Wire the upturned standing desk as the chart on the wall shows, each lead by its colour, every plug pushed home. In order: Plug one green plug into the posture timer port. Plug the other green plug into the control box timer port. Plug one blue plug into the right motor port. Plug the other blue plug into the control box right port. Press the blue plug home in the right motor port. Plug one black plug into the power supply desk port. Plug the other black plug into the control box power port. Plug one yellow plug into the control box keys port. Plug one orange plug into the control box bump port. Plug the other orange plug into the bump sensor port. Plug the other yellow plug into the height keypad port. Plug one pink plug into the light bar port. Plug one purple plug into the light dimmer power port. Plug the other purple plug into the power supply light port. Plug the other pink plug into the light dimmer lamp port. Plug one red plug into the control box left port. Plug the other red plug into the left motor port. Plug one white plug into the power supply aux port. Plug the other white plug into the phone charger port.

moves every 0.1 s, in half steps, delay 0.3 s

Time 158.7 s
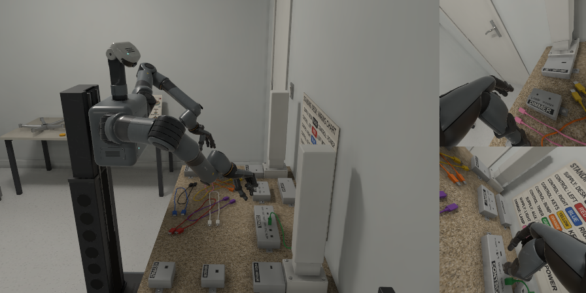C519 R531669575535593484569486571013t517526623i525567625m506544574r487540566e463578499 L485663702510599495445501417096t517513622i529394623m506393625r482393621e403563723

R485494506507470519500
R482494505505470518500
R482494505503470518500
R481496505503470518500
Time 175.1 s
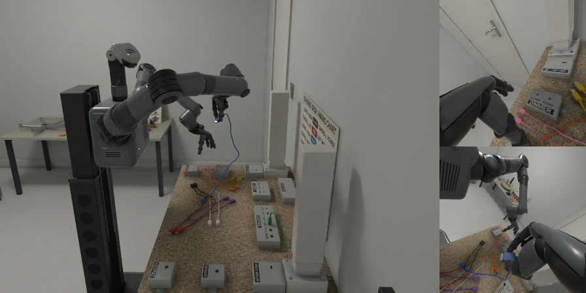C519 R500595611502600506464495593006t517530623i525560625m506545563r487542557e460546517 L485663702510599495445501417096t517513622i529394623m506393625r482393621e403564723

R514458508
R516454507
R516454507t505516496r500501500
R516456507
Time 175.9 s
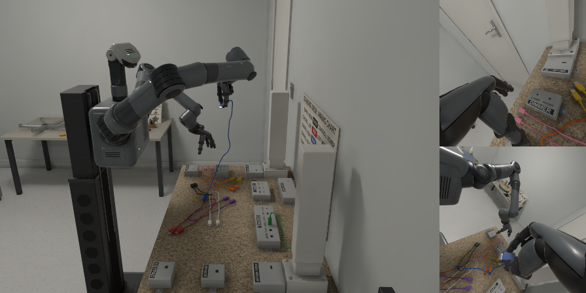C519 R506580613502600506463495593006t518530623i525560625m506545563r486543556e462543524 L485663702510599495445501417096t517513622i529394623m506393625r482393621e403564723

R510468505
R506476504
R503486501
hold
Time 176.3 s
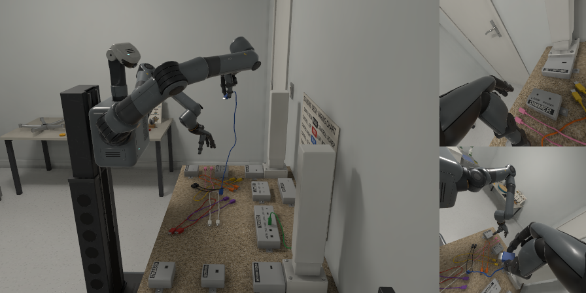C519 R510571615502600506463495593006t518529624i525560625m506545563r486543556e463542530 L485663702510599495445501417096t517513622i529394623m506393625r482393621e403564723

hold
hold
hold
R500500500t503516495
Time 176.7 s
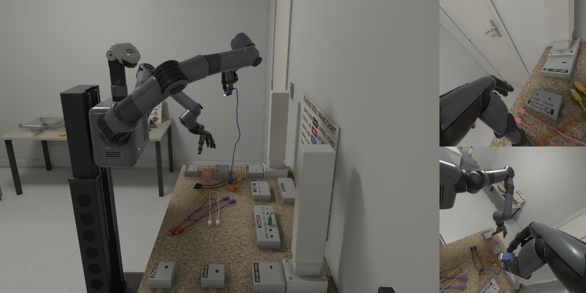C519 R510567616502600506463495593006t518529624i525560625m506545563r486543556e463541532 L485663702510599495445501417096t517513622i529394623m506393625r482393621e403564723

hold
hold
hold
hold
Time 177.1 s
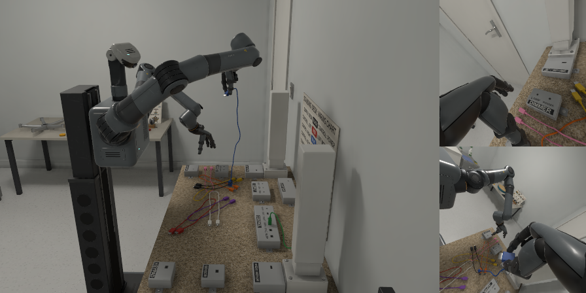C519 R510567616502600506463495593006t518529624i525560625m506545563r486543556e463541532 L485663702510599495445501417096t517513622i529394623m506393625r482393621e403564723

hold
hold
hold
hold
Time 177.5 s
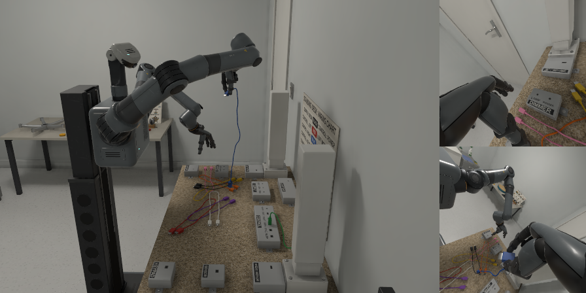C519 R510567616502600506464495593006t518530624i525560625m506545563r486543556e463541532 L485663702510599495445501417096t517513622i529394623m506393625r482393621e403564723

hold
hold
hold
Rt502516495
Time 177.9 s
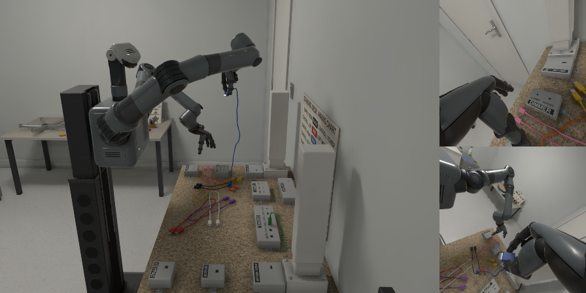C519 R510567616502600506464495593006t518530624i525560625m506545563r486543556e463541532 L485663702510599495445501417096t517513622i529394623m506393625r482393621e403564723

hold
hold
hold
hold
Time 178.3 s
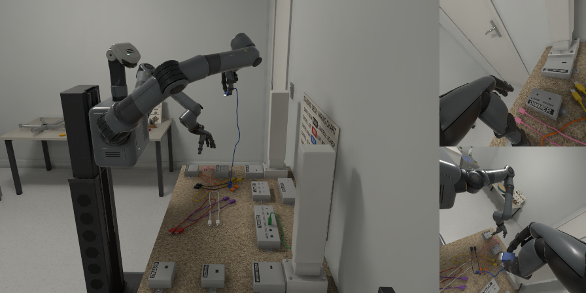C519 R510567616502600506464495593006t517530623i525560625m506545563r486543556e463541532 L485663702510599495445501417096t517513622i529394623m506393625r482393621e403564723

hold
hold
hold
hold
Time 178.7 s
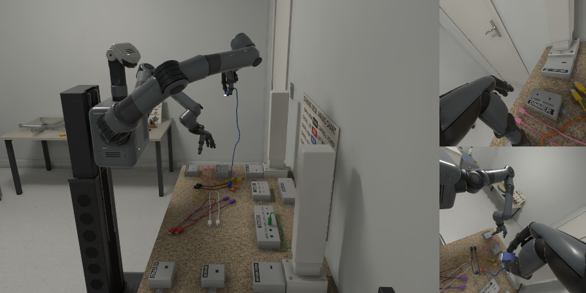C519 R510567616502600506464495593006t517530623i525560625m506545563r486543556e463541532 L485663702510599495445501417096t517513622i529394623m506393625r482393621e403564723

hold
hold
hold
hold
hold
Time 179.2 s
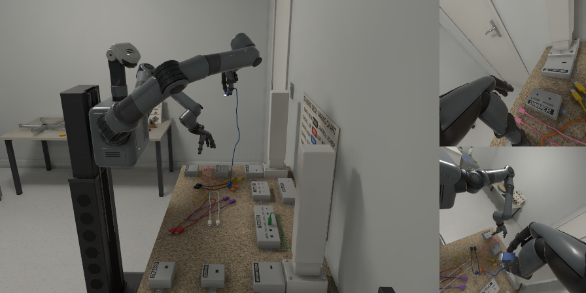C519 R510567616502600506464495593006t517530623i525560625m506545563r486543556e463541532 L485663702510599495445501417096t517513622i529394623m506393625r482393621e403564723

R485500510500502500500e488488496
R467498519500506500500
R461498521499518498500
R465498520499530498500
